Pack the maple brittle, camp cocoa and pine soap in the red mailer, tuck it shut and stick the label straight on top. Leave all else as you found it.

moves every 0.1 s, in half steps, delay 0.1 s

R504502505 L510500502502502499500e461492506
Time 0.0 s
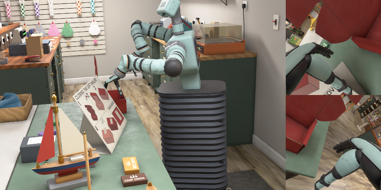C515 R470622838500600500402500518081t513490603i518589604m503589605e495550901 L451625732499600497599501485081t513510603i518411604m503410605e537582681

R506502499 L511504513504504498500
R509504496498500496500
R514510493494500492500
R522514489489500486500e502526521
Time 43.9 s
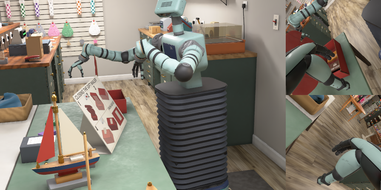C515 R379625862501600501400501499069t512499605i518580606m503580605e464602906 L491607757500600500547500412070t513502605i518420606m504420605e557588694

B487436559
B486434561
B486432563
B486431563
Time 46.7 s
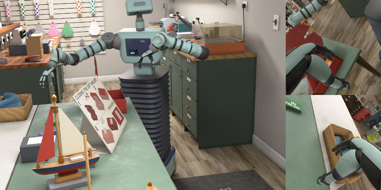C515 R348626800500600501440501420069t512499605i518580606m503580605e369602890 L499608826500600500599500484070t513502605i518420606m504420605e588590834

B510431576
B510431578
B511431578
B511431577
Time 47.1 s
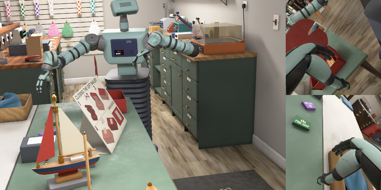C515 R351626770500600501462501407069t512499605i518580606m503580605e347602859 L491607834500600499599500510070t513502605i518420606m504420605e573590868

B510433575
B510435572
B509438568
B508443564
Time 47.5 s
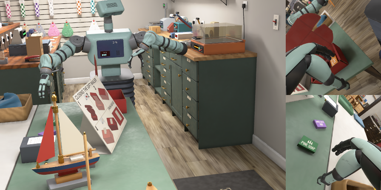C515 R360626744500600501484501401069t512499605i518580606m503580605e336602831 L482608838500600500595500532070t513502605i518420606m504420605e555590890

B507448558
B506454552
R504496503 B506460545
B505466537
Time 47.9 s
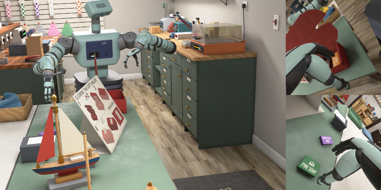C515 R370626729500600501500501400069t512499605i518580606m503580605e334602814 L476608840501600500589500547070t513502605i518420606m504420605e543590901

B503474529
L502498504 B501482520
B501489512
hold
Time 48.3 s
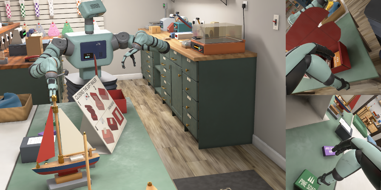C515 R378626720500600501509501400069t512499605i518580606m503580605e333602801 L472608841501600500584500555070t513502605i518420606m504420605e532589908

hold
hold
hold
hold
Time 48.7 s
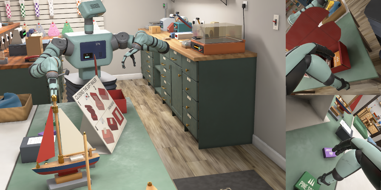C515 R379626720500600501510501400069t512499605i518580606m503580605e333602801 L473608841500600500583500555070t513502605i518420606m504420605e532589908

R482528513t500498500i500502500m500503500
R468560525t500495500i500504500m500505500
R461578526
R463584520499500498500
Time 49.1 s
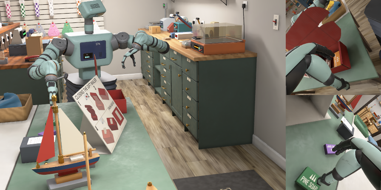C515 R375633722500600501510501400074t512496605i518583606m503582605e329605804 L472608841500600500583500555070t513502605i518420606m504420605e532590908

R475582512
R489574505
R499562503
R502546504
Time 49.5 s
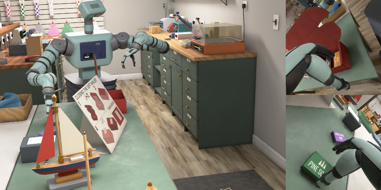C515 R369653724501600501510501400078t512494604i518584606m503584605e325614810 L472608841500600500583500555070t513502605i518420606m504420605e532590908

R502526504
hold
hold
hold
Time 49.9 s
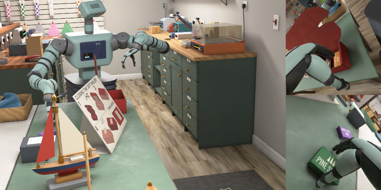C515 R370658724501600500510500400078t512494604i518584606m503584605e326615810 L472608841500600500583500555070t513502605i518420606m504420605e532589908

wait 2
R499494503
R499492503
hold
R501494502
hold
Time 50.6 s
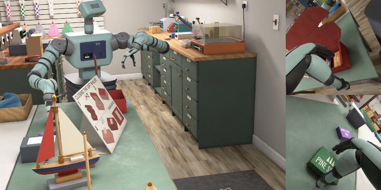C515 R370658724501600500510500400078t512494604i518584606m503584605e326615810 L472608841500600500583500555070t513502605i518420606m504420605e532589908

hold
R500502504
R498508505
hold
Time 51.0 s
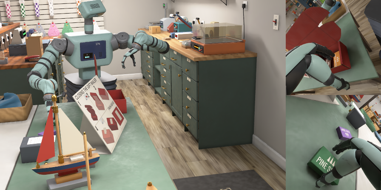C515 R370658725501600500510500400078t512494604i518584606m503584605e326615810 L472608841500600500583500555070t513502605i518420606m504420605e532589908

hold
hold
R502496504t500505500i500495500m500495500
Rt500511500i500490500m500489500
Rt500511500i500490500m500488500
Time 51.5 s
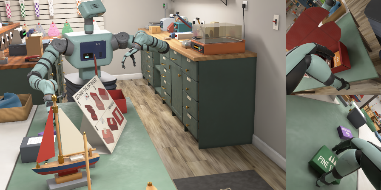C515 R370659725501600500510500400068t512499605i518579606m503580605e326616811 L472608841500600500583500555070t513502605i518420606m504420605e532589908

Rt500510500i500490500m500488500
Rt500510500i500490500m500488500
Rt500510500i500490500m500495500
Rt500499500i500497500m500499500
